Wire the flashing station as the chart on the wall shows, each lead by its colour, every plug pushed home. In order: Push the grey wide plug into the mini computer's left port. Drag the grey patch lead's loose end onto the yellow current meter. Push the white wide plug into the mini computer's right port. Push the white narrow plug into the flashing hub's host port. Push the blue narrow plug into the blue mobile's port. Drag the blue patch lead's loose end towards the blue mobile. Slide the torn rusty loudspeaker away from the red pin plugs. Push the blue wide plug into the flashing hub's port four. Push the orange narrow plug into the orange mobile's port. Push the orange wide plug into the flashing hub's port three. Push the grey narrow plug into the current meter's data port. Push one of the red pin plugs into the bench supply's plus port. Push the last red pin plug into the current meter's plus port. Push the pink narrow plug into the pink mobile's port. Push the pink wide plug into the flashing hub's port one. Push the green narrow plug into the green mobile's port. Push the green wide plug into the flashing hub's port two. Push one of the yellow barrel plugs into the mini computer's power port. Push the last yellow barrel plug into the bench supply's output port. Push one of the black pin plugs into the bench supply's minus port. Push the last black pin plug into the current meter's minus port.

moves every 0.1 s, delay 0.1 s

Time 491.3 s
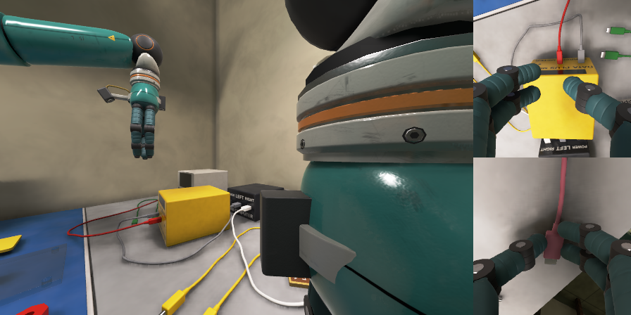C500 R513538267500600500492500400010t500487645i512513646m488515647e587472258 L448498339503600492456508589020t500519645i512482646m488482646e385457305 E536500

R502498502500504500500
R504496503500508500500
R508493505500512500500
R510491507500516500500
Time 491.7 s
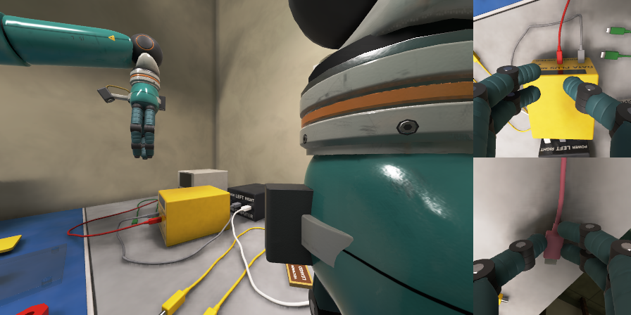C500 R515537268500600500484500401010t500487645i512513646m488515647e589471257 L448498339503600492456508589020t500519645i512482646m488482646e385457305 E536500

R510489508500518500500
R510488509500518500500
R510489509500518500500
R510489508500519500500
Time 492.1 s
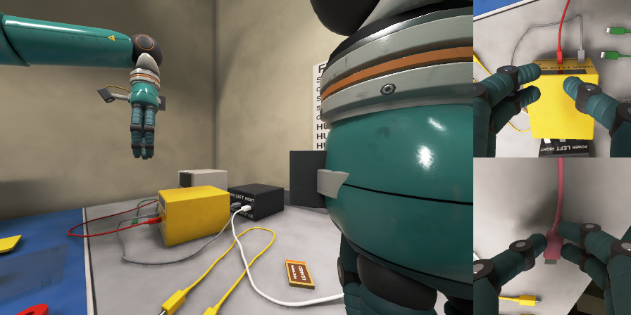C500 R519533271500600500462500408010t500487645i512513646m488515647e591469255 L448498339503600492456508589020t500519645i512482646m488482646e385457305 E536500

R511489507500518500500
R513491507500518500500
R514494507500518500500
R515496506500519500500
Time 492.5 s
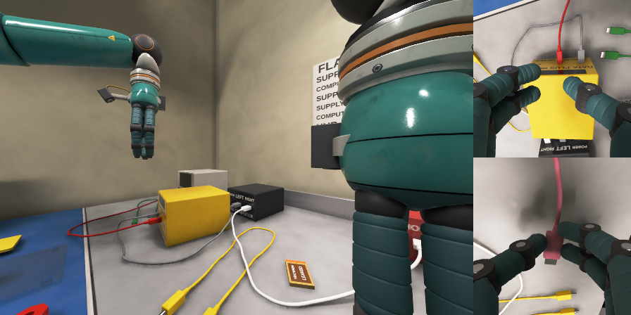C500 R524529274500600500437500422010t500487645i512513646m488515647e595467252 L448498339503600492456508589020t500519645i512482646m488482646e385457305 E536500

R517498506500519500500e510495490
R517500506500518500500e510495490
R518500506500518500500
R518500506499518500500
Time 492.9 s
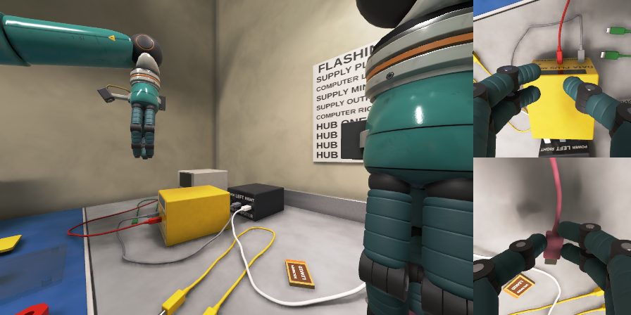C500 R531527277500600500418500443010t500487645i512513646m488515647e600465248 L448498339503600492456508589020t500519645i512482646m488482646e385457305 E536500

R518499507499518500500
R517499507500518499500
R517499506500519499500
R518499506500519500500
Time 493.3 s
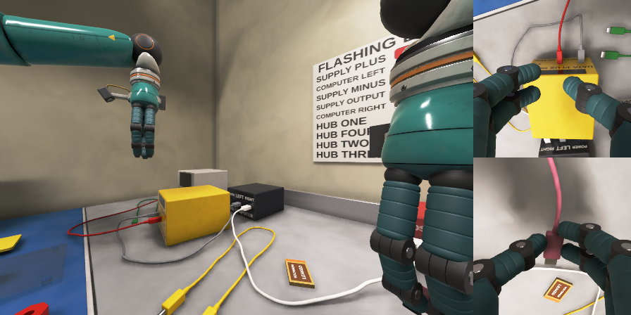C500 R542529282500600499406500467010t500487645i512513646m488515647e607466246 L451500340503600492455508589020t500519645i512482646m488482646e388459305 E536500

R518499506500518500500
R518500507500518500500
R517500507500518500500
R517500507500518500500
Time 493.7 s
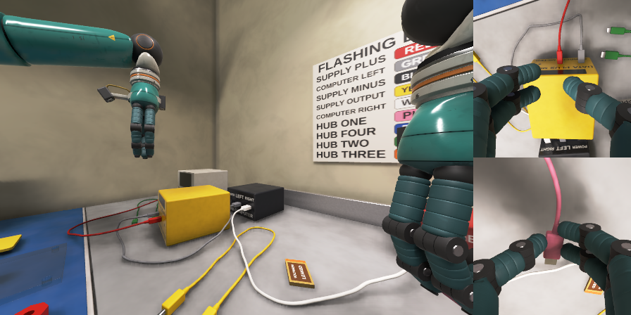C500 R550529284500600499400500495010t500487645i512513646m488515647e611466241 L451500340503600492455508589020t500519645i512482646m488482646e388459305 E536500

R519502509500517500500e505498492
R522504512500517500500
R524506515500517500500
R526509517499516501500
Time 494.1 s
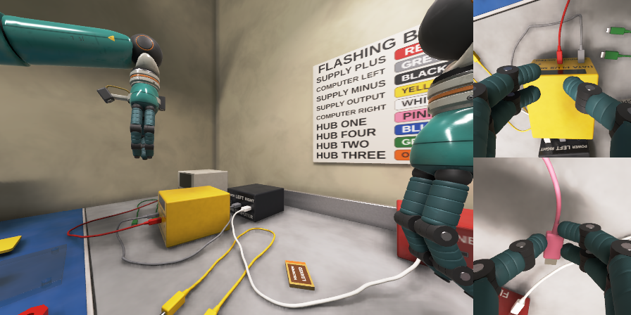C500 R555528287499600499403499522010t500487645i512513646m488515647e609465236 L448499339503600492456508589020t500519645i512482646m488482646e385457304 E536500

R527508518500515501500
R527508517500515501500
R525507516500514501500
R522507516500512500500
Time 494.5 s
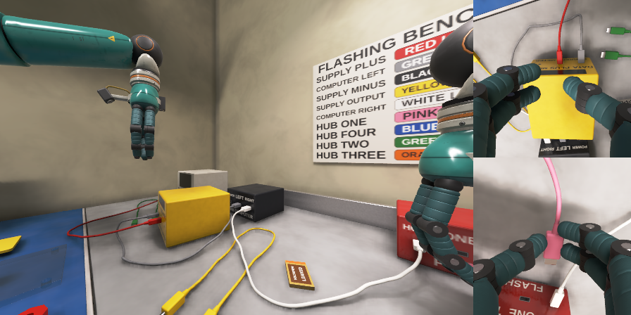C500 R567532294497600499411498545010t500487645i512513646m488515647e611468234 L448499339503600492456508589020t500519645i512482646m488482646e385457304 E536500

R517505515500507500500
R513504512500503500500e497500505
R511503511
R510502510
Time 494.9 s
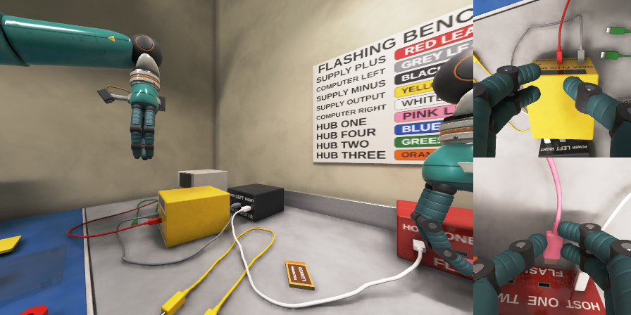C500 R575534301496600498417498555010t500487645i512513646m488515647e610470235 L448499339503600492456508589020t500519645i512482646m488482646e385457305 E536500

R509502508
R506502505
R503501502
R501500501
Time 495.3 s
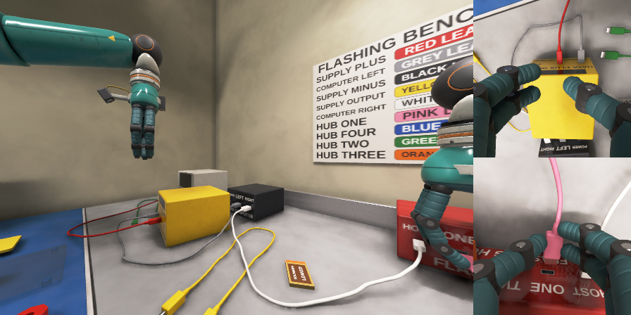C500 R578535304496600498417498556010t500487645i512513646m488515647e610470236 L448499339503600492456508589020t500519645i512482646m488482646e385457305 E536500

hold
hold
R501501501502500501500
R503501502503500502500
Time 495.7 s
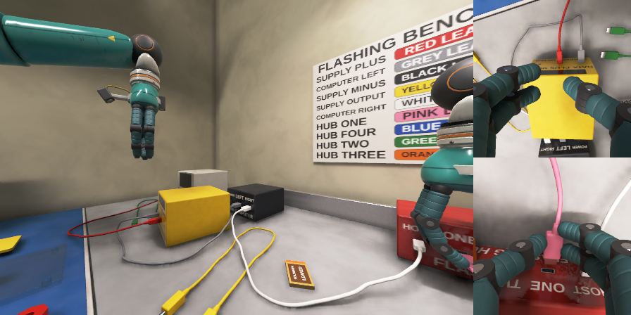C500 R579535304496600499417498555010t500487645i512513646m488515647e610470237 L448499339503600492456508589020t500519645i512482646m488482646e385457305 E536500

R504501502502500502500
R504501502
hold
R501500501
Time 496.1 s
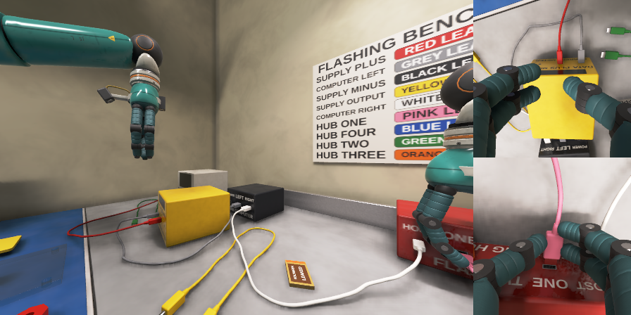C500 R580535305494600501417494555010t500487645i512513646m488515647e611471235 L448499339503600492456508589020t500519645i512482646m488482646e385457305 E536500

hold
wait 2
R501500501
R502500501
R502500502
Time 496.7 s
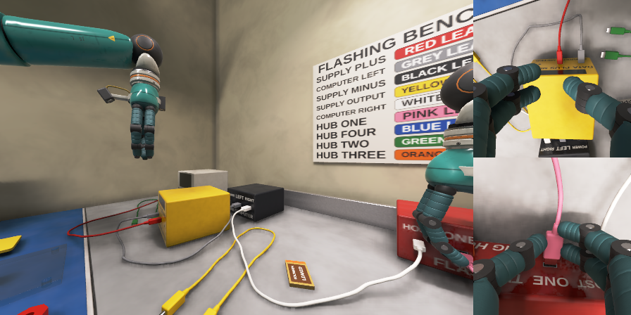C500 R581535306494600501417494555010t500487645i512513646m488515647e611471235 L448499339503600492456508589020t500519645i512482646m488482646e385457305 E536500

R503500502
R503500503
R503500504t500509496m500491497
R504500504t500510495i500493497m500490496
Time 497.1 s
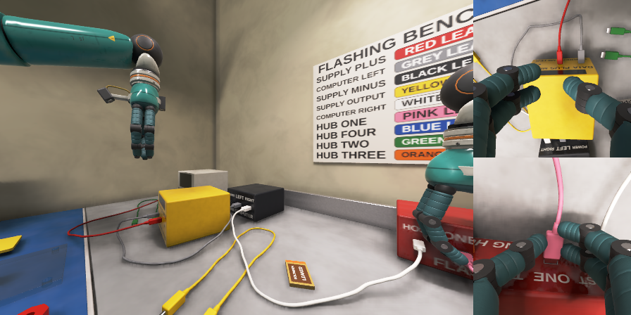C500 R581535306494600501417494555010t500487645i512513646m488515647e610471236 L448499339503600492456508589020t500519645i512482646m488482646e385457305 E536500

R504500504t500512495i500492497m500489496
R505500505i500491497
R505501506
R505501506
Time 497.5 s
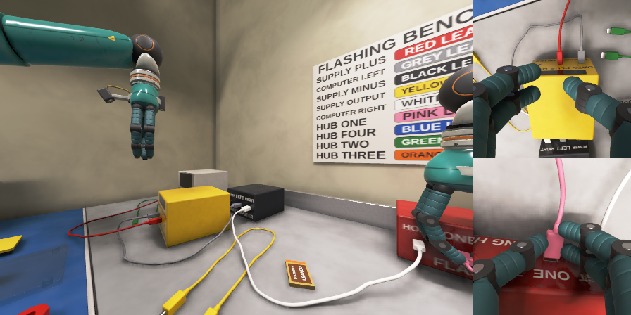C500 R582535307494600501417494555009t500488645i512513646m488515647e610472237 L448499339503600492456508589020t500519645i512482646m488482646e385457305 E536500

hold
hold
hold
R504500505
R505500506
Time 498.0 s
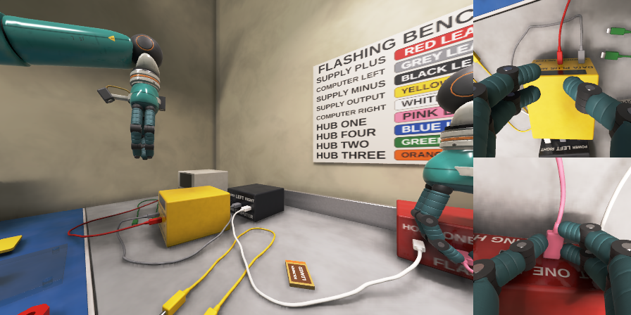C500 R582536308494600501417494555009t500488645i512513646m488515647e610472237 L448499339503600492456508589020t500519645i512482646m488482646e385457305 E536500

hold
hold
R505501505
hold
hold
R506500506
R506500507
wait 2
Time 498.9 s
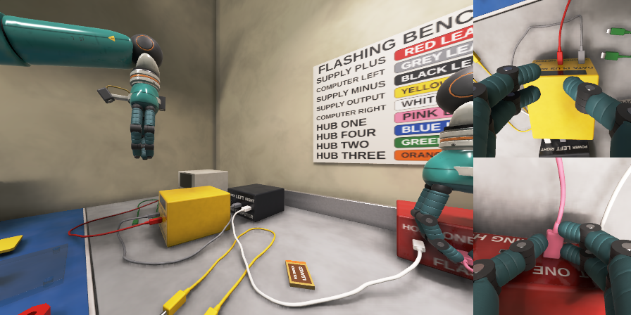C500 R583536308494600500417495555009t500488645i512513646m488514647e610472238 L448499339503600492456508589020t500519645i512482646m488482646e385457305 E536500

R505500504
R503500501
R501500500
R499499498
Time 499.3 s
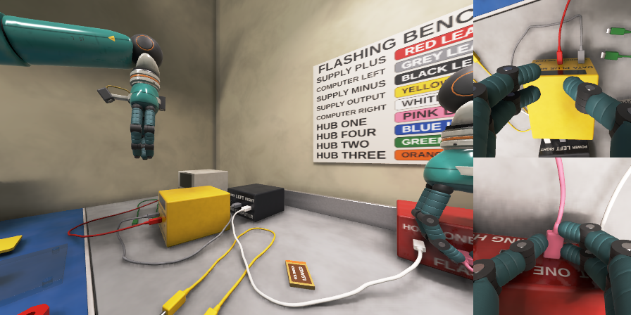C500 R582535308494600501417494555009t500488645i512513646m488515647e610472237 L448499339503600492456508589020t500519645i512482646m488482646e385457305 E536500

hold
Rt500510496i500493497m500490496
Rt500511495i500492497m500489496
Rt500510496i500493497m500490496
R499500499t500512495i500492497m500488496
R498500499
R498500498
hold
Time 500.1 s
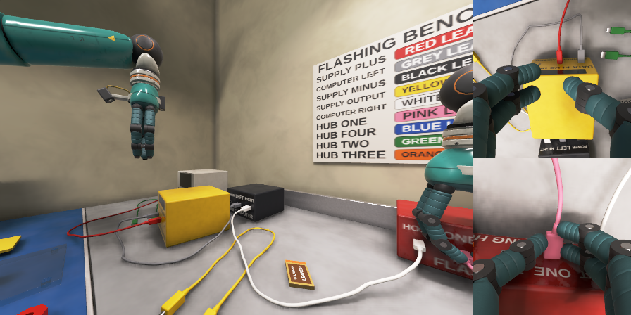C500 R582535307494600502417494555009t500487645i512512646m488515647e610472236 L448499339503600492456508589020t500519645i512482646m488482646e385457304 E536500

hold
R498500499t500511495i500493497m500490496
R499501500t500503498i500499499m500496498
R500501500t500495500i500505500m500502499
R500500501t500493501i500507501m500504500
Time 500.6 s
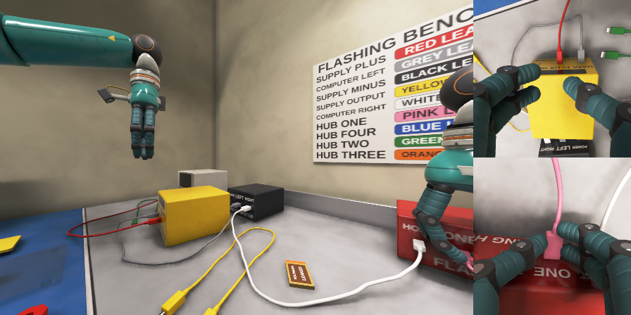C500 R582535307494600502417494555009t500487645i512512646m488515647e610472236 L448499339503600492456508589020t500519645i512482646m488482646e385457305 E536500

Rt500493501i500507501m500504500
Ri500506501
R501500500t500498500i500502500
hold
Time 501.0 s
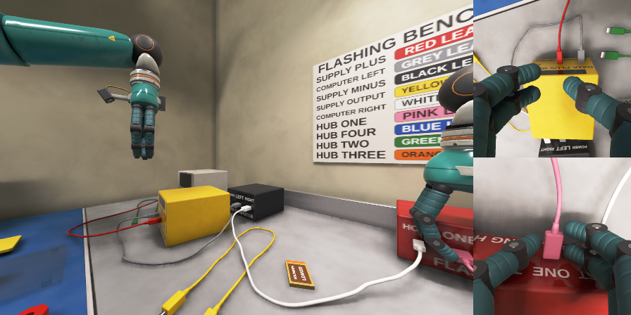C500 R582536308494600501417494555022t500480646i512519647m488519647e610472236 L448499339503600492456508589020t500519645i512482646m488482646e385457305 E536500

Ri500499500
hold
R500499500 L500500502500502500500t500503500i500498500m500498500
R500496500 L499501504500505500500
R500490500 L498503507501509500500m500498500
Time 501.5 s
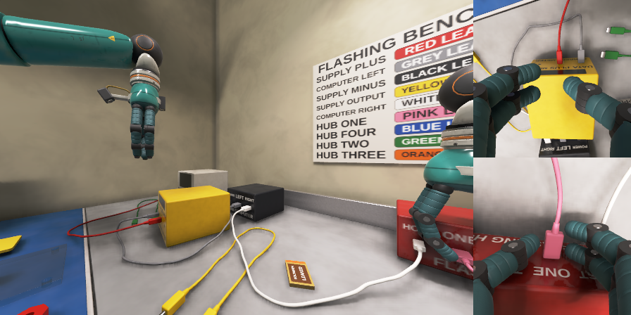C500 R582535308494600501417495555022t500480646i512519647m488519647e610472236 L448499339503600492457508590020t500519645i512482646m488482646e385457305 E536500

R499483499e500488498 L496504511501514500500
R499479496 L496504513501517500500
R499476493 L496505514501518500500
R501473487500500499500 L496506513501519500500
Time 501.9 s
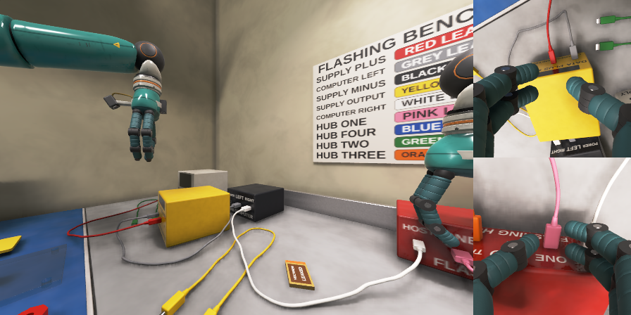C500 R582529307494600502417494555022t500480646i512519647m488519647e610468235 L446500344501600493475507597025t500522645i512480646m488480646e386456306 E536500

R503470479499500498500 L496505512502519499500
R504467473499501498500 L496504512502518499500
R505466471499501498500 L496504513501518500500
R508468470499501498500e508480475 L496505513501518500500
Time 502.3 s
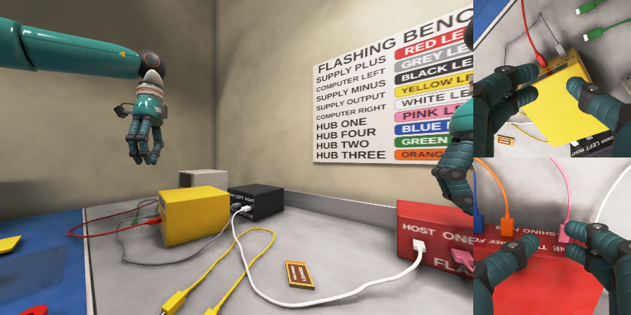C500 R583514297497600501417497556022t500480646i512519647m488519647e614459226 L444503350500600494507506600025t500522645i512480646m488480646e387456307 E536500

R511471470498502499500e507481474 L495506513502518499500
R515477467498504499500 L495506513502518499500
R520483464499505499500 L496506513501519500500
R524490461499506500500 L497506513501519500500
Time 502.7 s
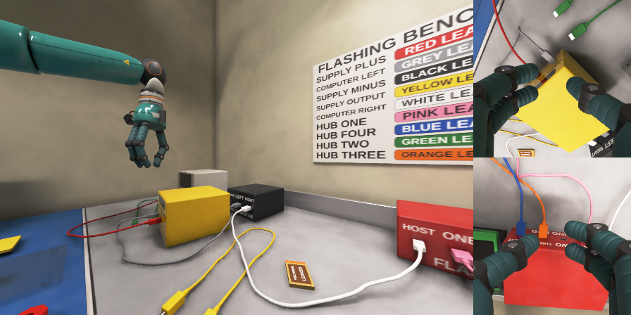C500 R589502283500600500420500560022t500480646i512519647m488519647e618453212 L442505356500600496534504594025t500522645i512480646m488480646e388455308 E536500

R525492461500507500500 L497505513502518499500
R524493460499507500500 L496505513502518499500
R523494460499507500500 L495504514501518500500
R524494461500507500500 L495504515501518500500
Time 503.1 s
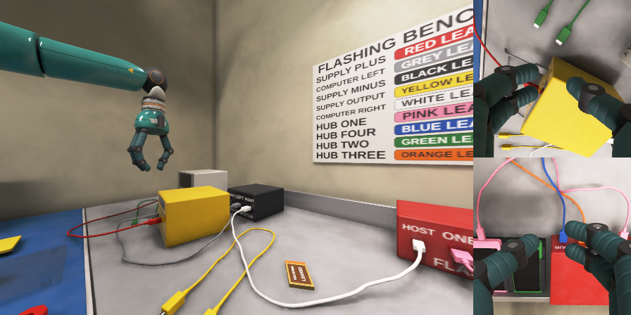C500 R598499267500600500425500567022t500480646i512519647m488519647e621453197 L441507361500600498556502583025t500522645i512480646m488480646e389455309 E536500

R524494461500507500500 L497505513502518500500
R524494461499507500500 L497506511502518500500
R524494461499507500500 L496508510501516499500
R524495461499507500500 L496514508500513499500
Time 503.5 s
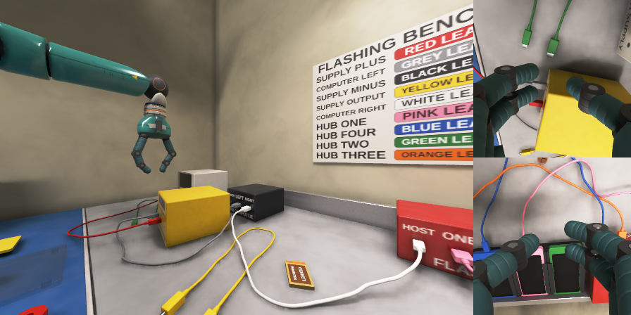C500 R609496250500600500433500574022t500480646i512519647m488519647e620452177 L439510367500600500577500564025t500522645i512480646m488480646e391454311 E536500

R524496462500507500500 L497522504500511500500
R522497468500506500500 L497526502501509500500
R516498478499504500500 L498527501501508500500
R509499487499502500500 L498528503500508500500
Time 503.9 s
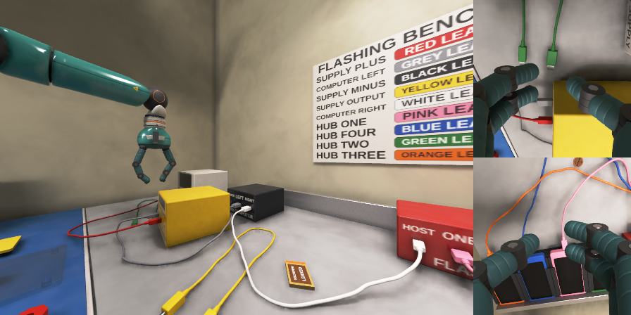C500 R619495234499600500441499581022t500480646i512519647m488519647e615452161 L438518369500600500587500550025t500522645i512480646m488480646e391455312 E536500

R503499495 L498527505500508500500
L498524504500506500500
L499517502500505500500
L500511501
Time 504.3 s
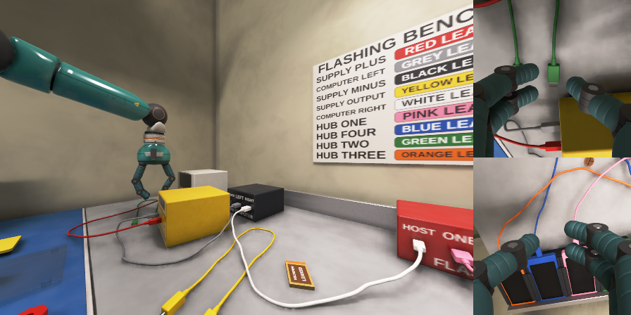C500 R621494230499600500442500582022t500480646i512519647m488519647e614452158 L437530371500600500592500540025t500522645i512480646m488480646e392455313 E536500

hold
hold
hold
hold
L501505498501501500500
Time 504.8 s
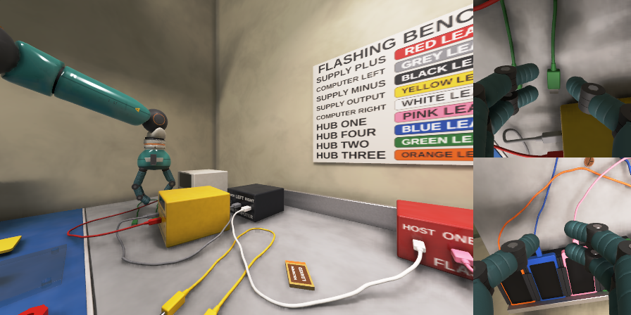C500 R621494230499600500442500582022t500480646i512519647m488519647e614452158 L437533371500600500593500538025t500522645i512480646m488480646e393456314 E536500

L502510496
L501512495500501500500
L502513495
L503513495500501500500
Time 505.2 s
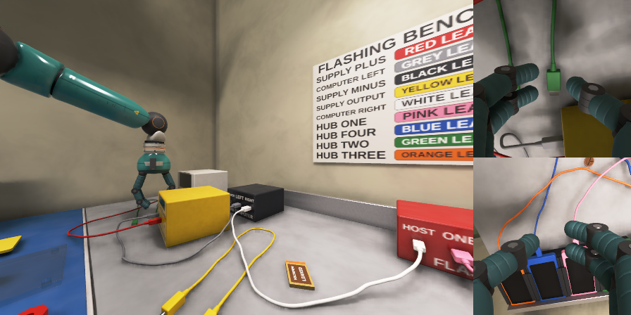C500 R621494231499600500442500582022t500480646i512519647m488519647e614452158 L437536370500600501593500536025t500522645i512480646m488480646e393456314 E536500

L503513495
L501512496
L500510497500501499500
L500507499
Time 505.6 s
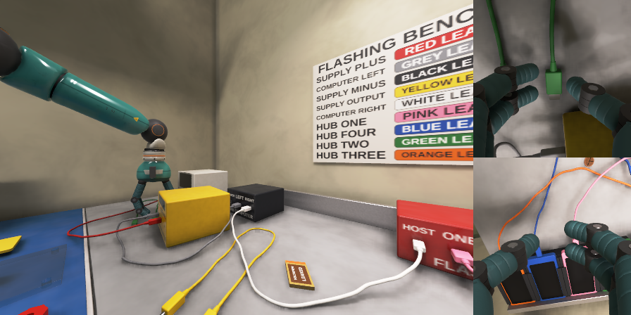C500 R621494231499600500442500582022t500480646i512519647m488519647e614452158 L438542368500600500594500535025t500522645i512480646m488480646e393456314 E536500

L500505500500500500500
L500504501
L500503501
hold
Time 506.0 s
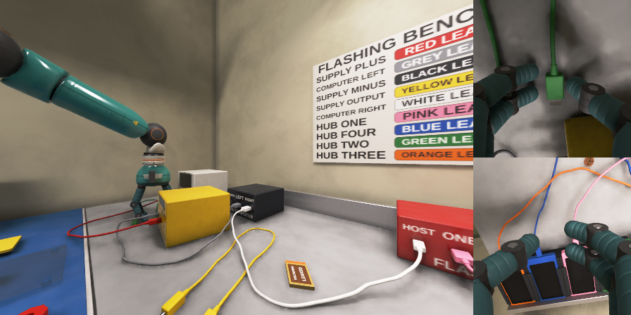C500 R621494231499600500442500582022t500480646i512519647m488519647e614452158 L438544368501600500594499535025t500522645i512480646m488480646e394457315 E536500

hold
L501501501
hold
L500500501
hold
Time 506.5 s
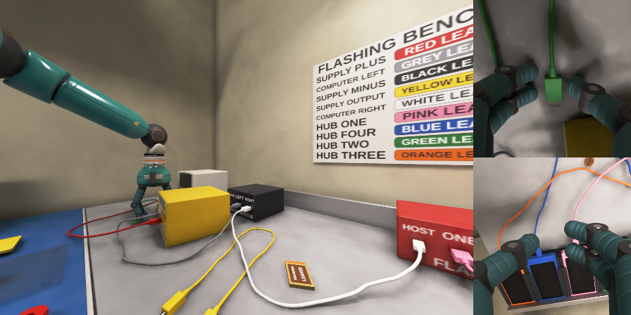C500 R621494231499600500442500582022t500480646i512519647m488519647e614452158 L438545368500600500594499535025t500522645i512480646m488479646e394457315 E536500

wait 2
Lt500496500i500504500m500504500
hold
Lt500496500i500504500m500504500
Lt500496500i500504500m500504500
Lt500496500i500504500m500504500
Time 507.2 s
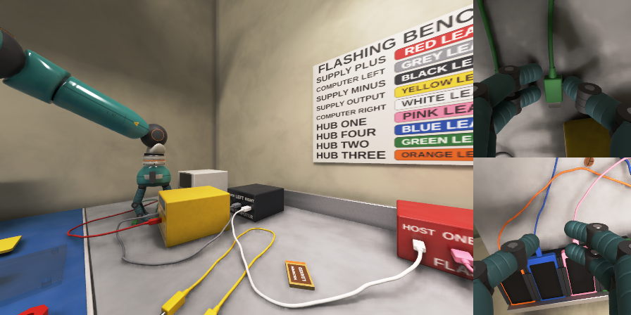C500 R621494231499600500442500582022t500480646i512519647m488519647e614452158 L438545368501600500594499535018t500518645i512483646m488483646e394457315 E536500

Lt500496500i500504500m500504500
Lt500501500i500504500m500502500
Lt500501500i500504500m500499500
Li500505500
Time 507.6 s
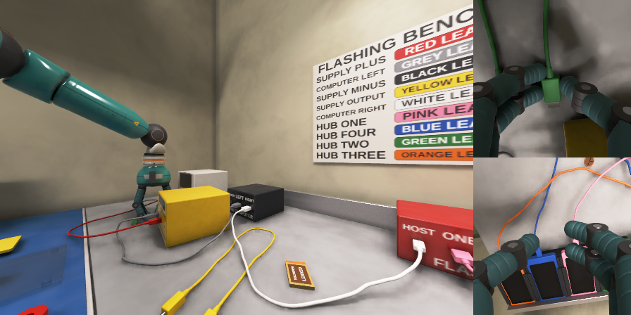C500 R621494231499600500442500582022t500480646i512519647m488519647e614452158 L438544368501600500594499535012t500516646i512487646m488485647e394457315 E536500

Li500505500
Lt500498499i500501499m500502499
Lt500492497i500504498m500506498
Lt500488495i500507496m500509497
